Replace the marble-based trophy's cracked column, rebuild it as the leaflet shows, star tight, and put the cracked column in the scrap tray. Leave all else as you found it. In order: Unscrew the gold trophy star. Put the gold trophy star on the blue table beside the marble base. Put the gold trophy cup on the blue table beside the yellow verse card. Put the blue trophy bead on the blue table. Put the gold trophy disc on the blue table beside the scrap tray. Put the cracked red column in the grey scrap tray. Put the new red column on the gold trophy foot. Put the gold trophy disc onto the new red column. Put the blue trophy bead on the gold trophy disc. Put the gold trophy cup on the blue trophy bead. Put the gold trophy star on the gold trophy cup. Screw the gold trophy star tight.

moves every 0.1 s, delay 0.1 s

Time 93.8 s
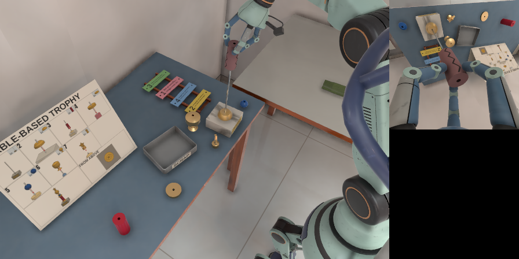C552 R532649448460590485416457468034t500476645i523512646m477512646e588588376

R486502491500499500500
R474504483500498499500m510498497
R465508478500498499500m510498496
R461514474500498500500
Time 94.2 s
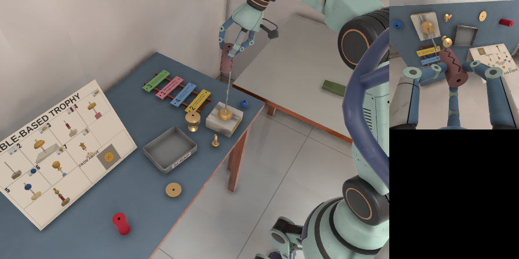C552 R524650443461591484416458466034t500476645i523512646m477512646e585588374

R462518474501497500500
R462523475501497499500
R463528476500498499500m510498497
R465531478500498500500
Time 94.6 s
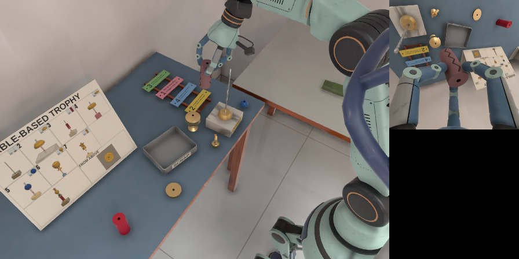C552 R507660431463591484417459463034t500476645i523512646m477512646e579589372

R469533480501497500500
R471537481501497499500
R473538483
R475540484500498500500i490498497
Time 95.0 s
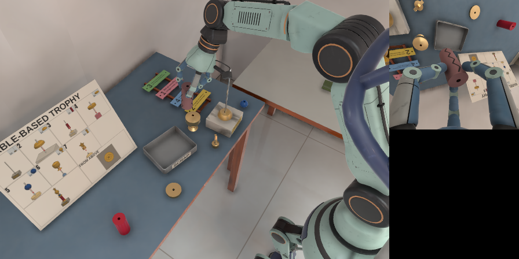C552 R495673423465592483418461459034t500476645i523512646m477512646e573592372

R477543484500497500500
R479544486501497500500
R481545489501498500500
R485545492501498499500
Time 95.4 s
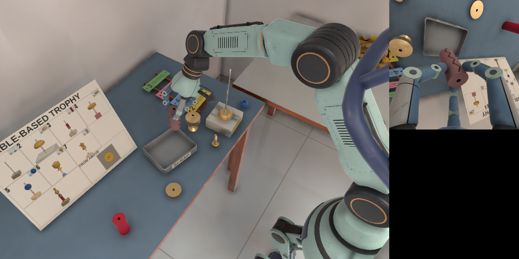C552 R483694416466592482419462455034t500476645i523512646m477512646e562601376

R489543494501498499500
R494536496
R499529499
R500526500
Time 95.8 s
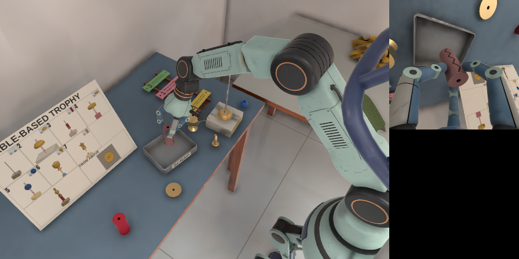C552 R479712414468593482420463453034t500476645i523512646m477512646e556608379

R500525500
R500519500
R501513500t500502499i493498497m508498497
R500506500t500501499i497499499m503499499
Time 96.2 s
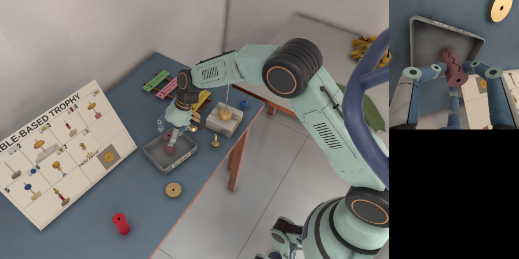C552 R479722414468593482420463453034t500476645i523512646m477512646e553612381

R500502500t500499500i501501500m499501500
Rt500497500i503502500m497502500
Rt500494500i504503500m496503500
Rt500488501i510506500m491506500
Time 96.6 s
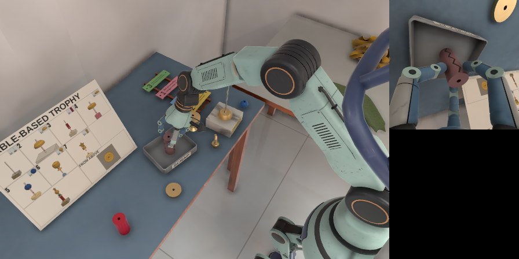C552 R479723414468593482420463454038t500475645i524513646m475513646e553612381

Ri508505500m493505500
Rt500493501
R500499500t500497501i502502500
R500492500
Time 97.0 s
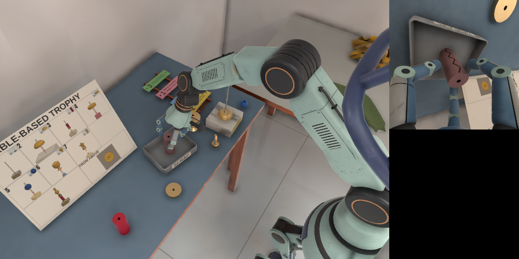C552 R479723414468593482420463453058t500464646i533518646m468519646e553612381

R499483499
R497472491500499500500
R493464481500497501500
R488467467499496501500
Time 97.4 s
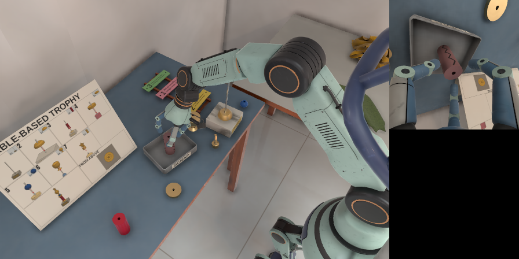C552 R478715412467593482420463453059t500463647i533519646m467519646e555608379

R484475458499496501500
R481479453499496501500
R480484451499495500500
R478495452499495500500
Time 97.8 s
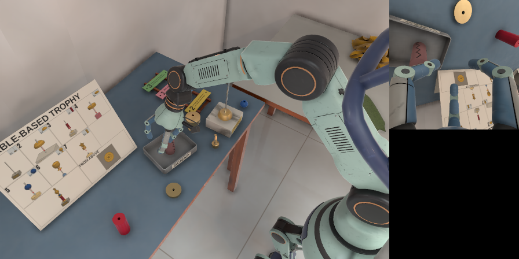C552 R471702392467592479424461448059t500463647i533519646m467519646e556600367

R476505452498495501500
R475511452498495501500
R476513453499496501500
R476513452499496502500
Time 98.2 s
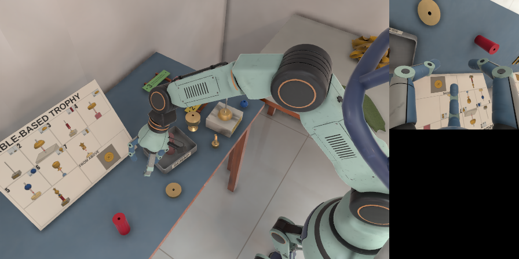C552 R460704371469592475428460443059t500463647i533519646m467519646e550603360

R477511451499495502500
R477510452499495501500
R478510455498496501500
R484509466498497501500
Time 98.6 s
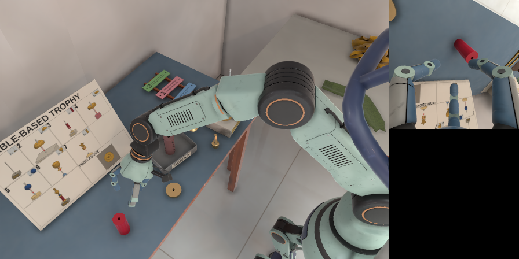C552 R450709349469591472433458439059t500463647i533519646m467519646e542609353

R491506479499498501500
R496502491
hold
hold
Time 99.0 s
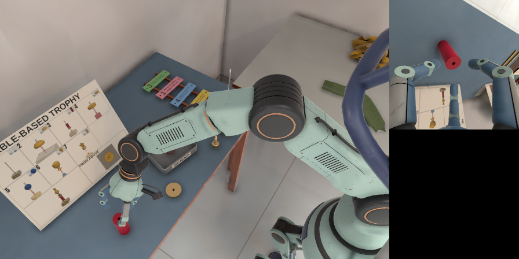C552 R447712341469590470435457438059t500463647i533519646m467519646e540611351

hold
R500507500t500504500i496498500m503498500
R501514500
R502522499t500504500m504498500
R502525499t500503500i497498500m503498500
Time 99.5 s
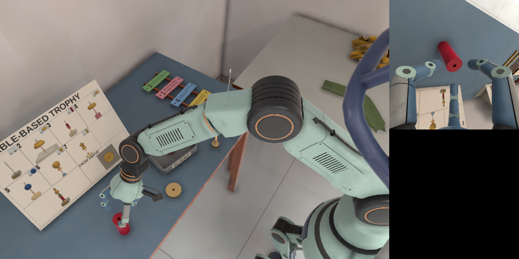C552 R447716341469590470435457438053t500466647i530517646m470518646e538613351

R501521500t500506499i494496499m507496499
R501515501t500505500i497498501m503498501
R501507500t500505500i497498501m503498501
R500503500t500504501i501501501m500500501
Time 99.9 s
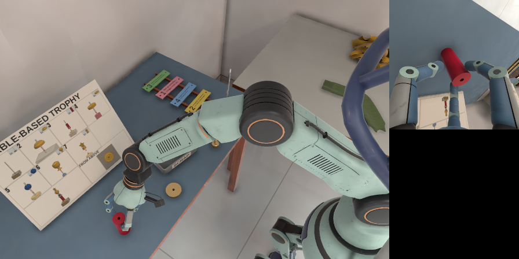C552 R447724341469590470435457438043t500471646i526515646m474515646e536616352

Rt500501500i497499499m503499499
Rt500503498i493496497m507496497
hold
Rt500505499i492496498m508496498
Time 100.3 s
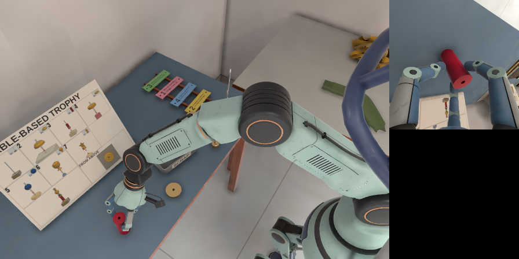C552 R447724341469590470435457438038t500475646i525514646m475513646e536616352

hold
Rt500502500
R501498500i493498498
R501492500
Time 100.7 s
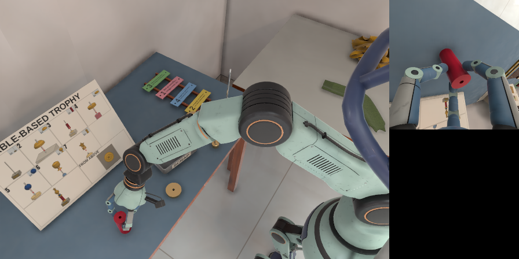C552 R447724341469590470435457438035t500478645i524512646m476512646e536616352

R504484505
R512478516500502500500
R520474526500503500500
R526473532500503500500
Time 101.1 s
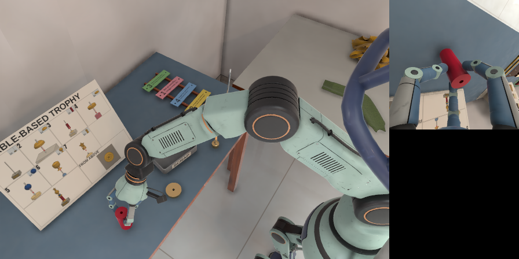C552 R451717346468590471434457439034t500478645i525511646m476511646e543608354

R528474535500504500500
R528474536500504499500
R528474536500504499500
R529473536500504499500
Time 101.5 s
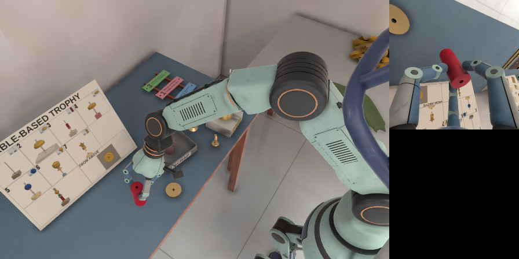C552 R463705361466590473430457443034t500478645i525511646m476511646e555598359

R530473535500504499500
R530473536501504499500
R530473537501503500500
R529474536500503500500
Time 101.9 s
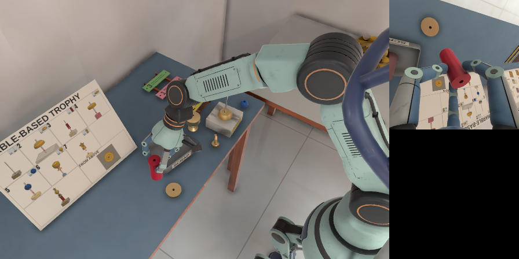C552 R476693377465590475427457447034t500478645i525511646m476511646e567591361

R529476535500504499500
R529477536500504499500
R529477537500504499500
R529476537500504499500
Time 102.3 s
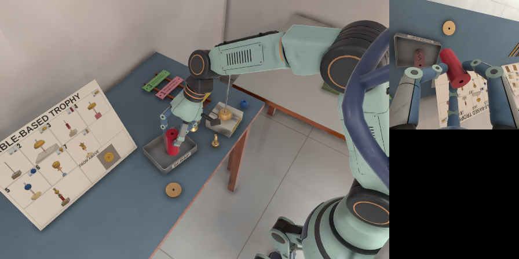C552 R488683391463590477424457451034t500478645i525511646m476511646e574587361

R529477537500504499500
R529477537500504500500
R529478537500504500500
R530477538501504499500
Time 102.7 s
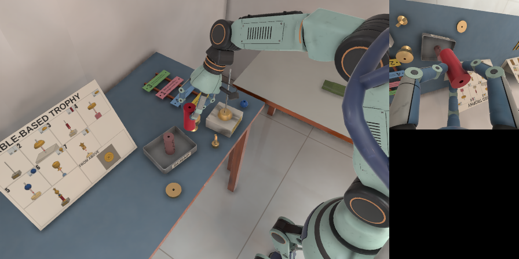C552 R502672410462590479421456457034t500478645i525511646m476511646e582585363

R529477538501504499500
R530477538500504500500
R530477537500504500500
R530477537500504499500
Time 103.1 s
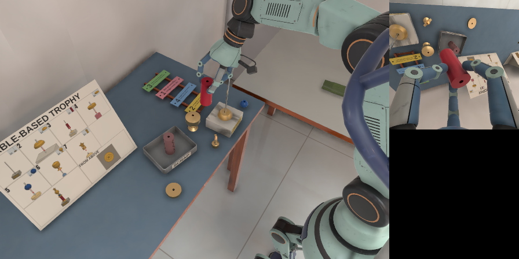C552 R514663424461590481419457461034t500478645i525511646m476511646e585585366

R530478538500503499500
R528481537500503500500
R525483532500504500500
R518489523
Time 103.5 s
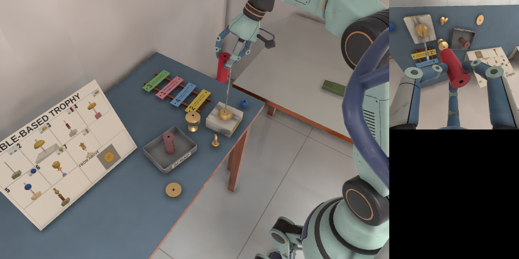C552 R528652443460590484416457466034t500478645i525511646m476511646e587588374

R511495514501501500500
R504498506
R501499501
hold
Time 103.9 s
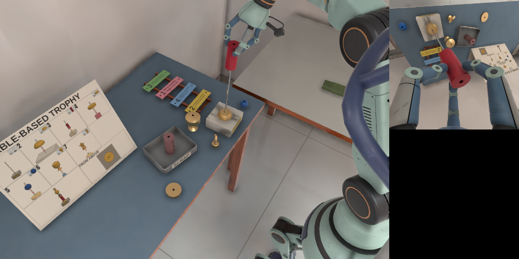C552 R532649448460590485416457467034t500478645i525511646m476511646e588588376

hold
R500501500
R500502500
R501503500
R501505500
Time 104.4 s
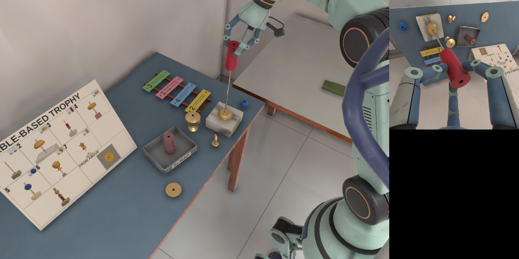C552 R533650448460590485416457467034t500478645i525511646m476511646e588588376

R500505501
R500505500
R500505500
R500505499
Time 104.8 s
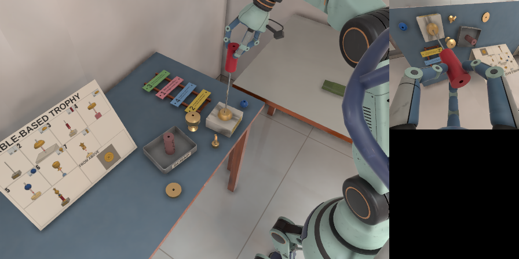C552 R533652448460590485416457467034t500478645i525511646m476511646e588589377

R500504500
R500502500
hold
hold
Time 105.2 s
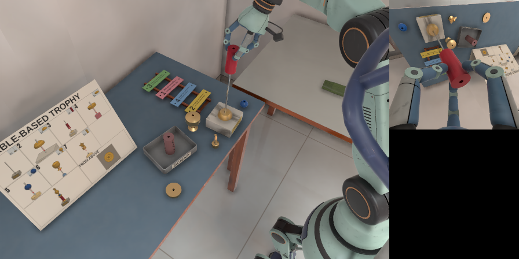C552 R533654448460590485416457467034t500478645i525511646m476511646e588589377

R500503500
R500508500
R500516500
R500523500
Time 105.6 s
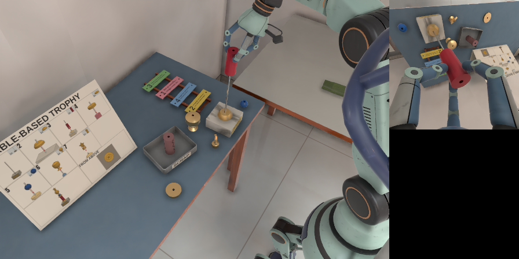C552 R533658448460590485416457467034t500478645i525511646m476511646e587589377

R500533500
R500541500
R499546500
R500546499
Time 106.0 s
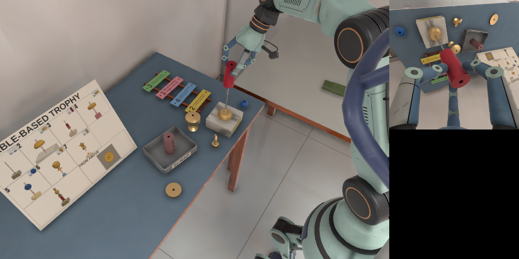C552 R533675448460590485416457467034t500478645i525511646m476511646e586591380

R501546499
R501545500
R500545501
R500542501
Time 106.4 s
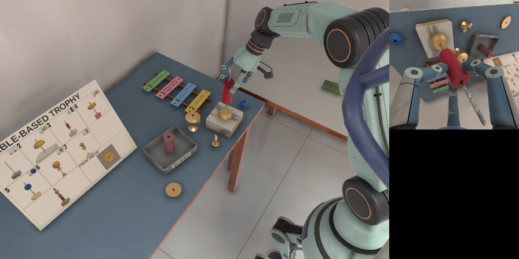C552 R533695448460590485416457467034t500478645i524511646m476512646e583596387

R500530501
R500519500
R500512500
R501509500
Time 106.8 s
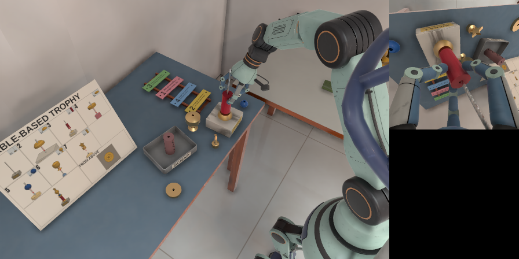C552 R533705448460590485416457467034t500478645i524511646m476512646e582600390

R501505500t500497501i497501499m504500499
R500502500t500490501i503504500m497504500
R500501500t500486501i507507500m493506500
Rt500488501i507507501m492507500
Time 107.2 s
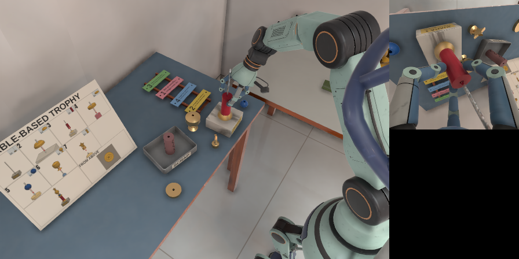C552 R533707448460590485416457467041t500473646i526513646m474513646e581600391

Ri506505501
Ri503502500m497502500
R501498500i501500500
R503492501
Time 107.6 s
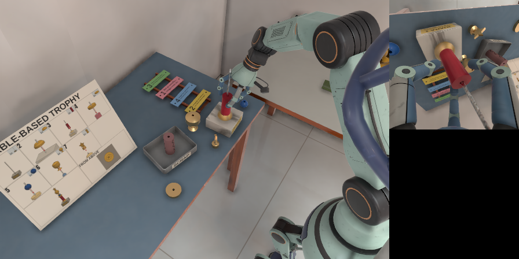C552 R533707448460590485416457467058t500463647i532519647m468519646e581600391

R508483502
R517471504
R525461502t500494500i505503500m495503500
R531461492t500491500i508505500m493504500
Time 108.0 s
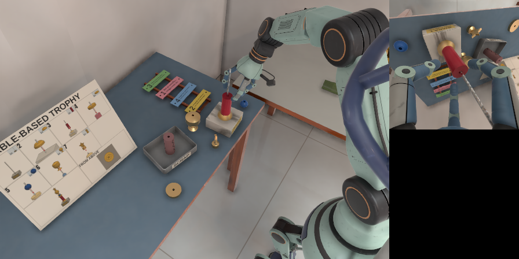C552 R540695450460590485416457467060t500462647i533519647m467519646e586595386

R532467479i507504500m493504500
R522475463500498498500t500495500
R508484451500496496500
R493494447501493494500
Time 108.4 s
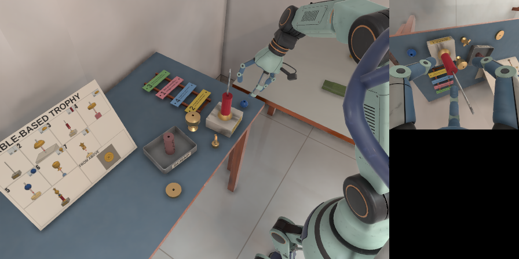C552 R549683435462591485416459465075t500454647i539523647m461523646e592585370

R482504449502492494500
R474511452502492494500
R469514455502492494500
R466517459503492494500
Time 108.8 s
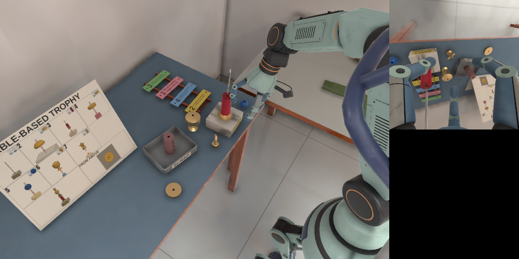C552 R539687414473595485417469454075t500454647i539523647m460523646e591581358

R465520462503492494500
R464523466503492495500
R463525468503493495500
R462527470503493496500
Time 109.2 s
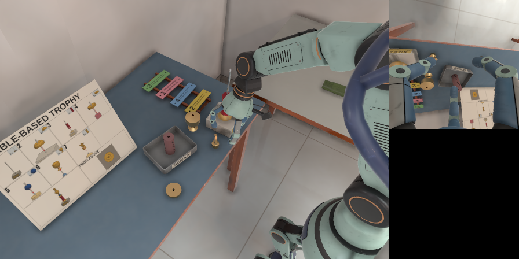C552 R524697398483598488421479443076t500454647i539523647m460523646e584583358

R461528471503492496500
R460529473504492496500
R460531475504493496500
R460532477504493496500
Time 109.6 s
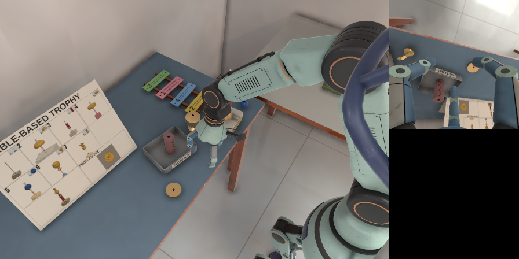C552 R509708387491599491426487434076t500454647i539523647m460523646e573587360

R460533479504493496500
R461534481504493496500
R464533484504493497500
R474527488504494498500
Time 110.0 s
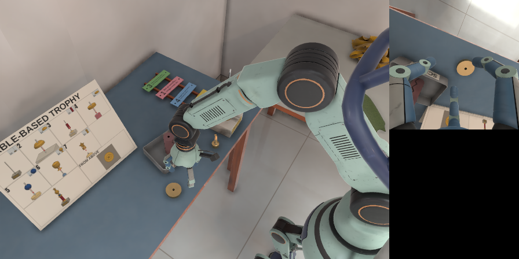C552 R490725378499600498434498425076t500454647i539523647m460523646e551603360

R484518493
R493508498501499500500
R498502500
hold
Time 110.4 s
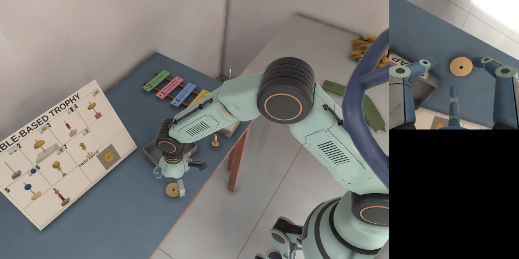C552 R485730376501600500437500423076t500454647i539523647m460523646e546607359

hold
R500505500i499500500
R501510500t500504500i495497500m505497500
R501515500i498499500m503498500
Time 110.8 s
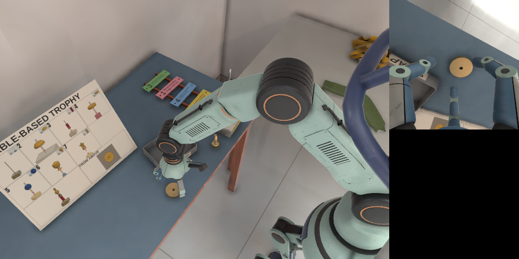C552 R486732376500600500437500423074t500455647i538522647m461523646e545608360

R501518500i496497500m505497500
R501516500t500501500i500499500m501500500
R501510500t500506500i495497500m505497500
R500505500t500512500i490495500m510494500
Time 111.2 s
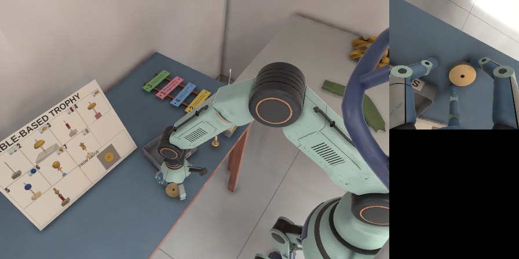C552 R486739376500600500437500423066t500459647i536520647m465521647e542611361

R500502499t500506500i496498500m504498500
Rt500502499i495498499m505497499
R500502499i495498498
hold
Rm505499499
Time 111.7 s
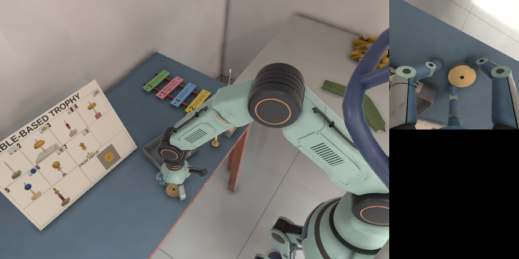C552 R486739375500600500437500423057t500465646i532517646m467517646e542612361

hold
R500501500
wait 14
R500494500
R500484500
R501471501500502500500
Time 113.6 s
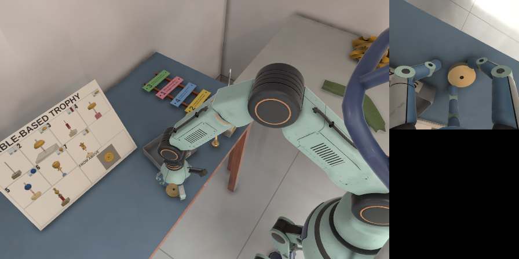C552 R486737375500600500437500423057t500465646i533517646m467517646e543610360

R503460504500505500500
R506453510500506500500
R509451516500506500500
R513452522500507500500
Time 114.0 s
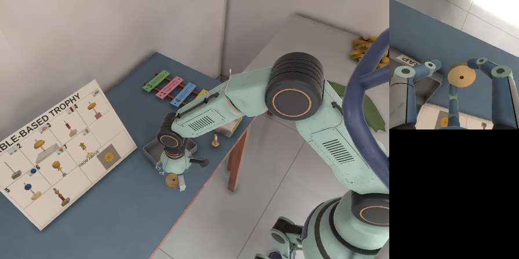C552 R488719378500600500431500427057t500465646i533517646m467517646e554599359

R516455525500507499500
R518457528500506499500
R519459531500506499500
R522462533500507499500
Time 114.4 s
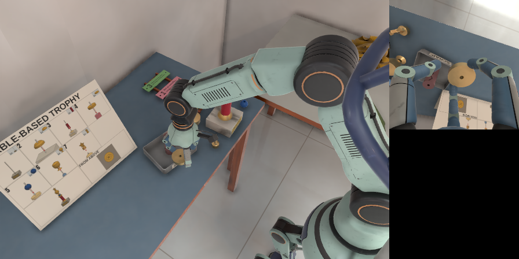C552 R495699390500600500424500435057t500465646i533517646m467517646e565592360

R523466533500507500500
R523468535500507500500
R523469537500506499500
R524471539500507499500
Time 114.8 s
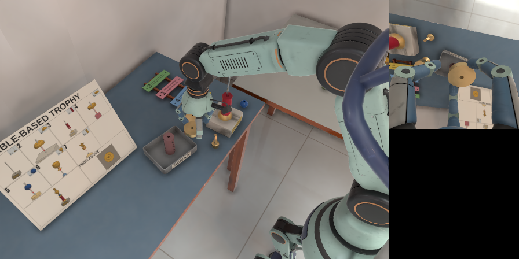C552 R505684405500600500418500443057t500465646i533517646m467517646e573588362

R526474539500507499500
R528476540501506499500
R528478541501507500500
R528481542500507500500
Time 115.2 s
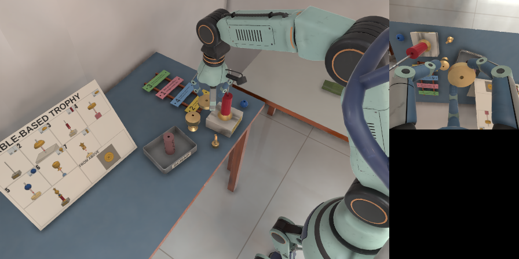C552 R517672423500600500413500452057t500465646i533517646m467517646e578587365

R528483542500506499500
R528486542501506499500
R527490540501506500500
R520495530500505500500
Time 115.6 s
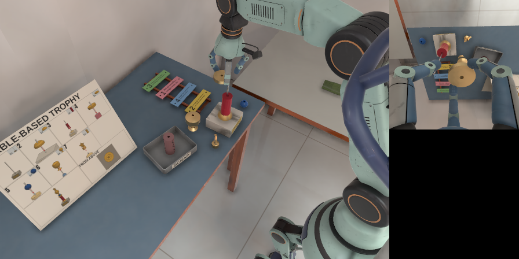C552 R529665442500600500408500460057t500465646i533517646m467517646e580590373

R513498519500503499500
R506500509501501499500
hold
hold
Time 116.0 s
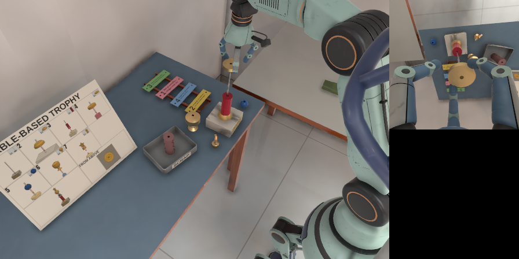C552 R534664449500600500407500464057t500465646i533517646m467517646e580591376

hold
hold
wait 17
R500501500
R500503501
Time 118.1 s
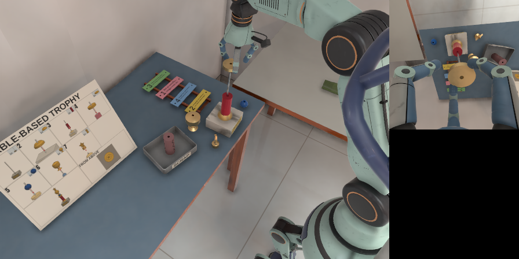C552 R534664449500600500407500464057t500465646i533517646m467517646e580591376

R500504501
R500505500
R500505500
R500505500
